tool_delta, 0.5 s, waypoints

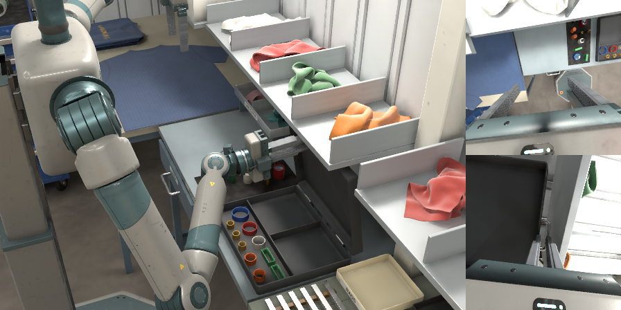R 176 863 1270, 93 -8 35, -7 -100 -3, 15. L -193 775 1737, 0 100 0, 35 0 -94, 128. Base. Camera 1191, -1 58 82, 100 2 0

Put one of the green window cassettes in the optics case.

R493409415548467543500 L500500500 B500500500
